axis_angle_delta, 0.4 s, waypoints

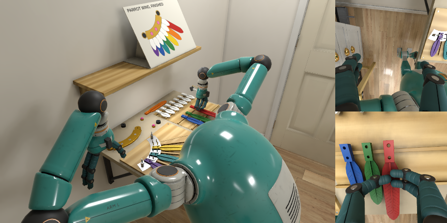R 368 -485 37, 3 1 -100, -3 -100 -1, 0, tips 0 -9 130, 12 6 131, -12 6 131. L 299 289 235, 0 0 -100, 0 -100 0, 126, tips 0 75 145, 12 -74 147, -12 -74 147. Base. Camera -172 605 774, 50 -69 -53, -82 -58 -2

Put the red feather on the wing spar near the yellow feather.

right position: 1.4 15.6 1.9; rotation: 0.00 0.03 1.00 25.7; thumb: 0.0 0.7 -0.4; index: 0.0 -0.5 -0.3; middle: 0.0 -0.5 -0.3
base: 0.0 0.0 0.0
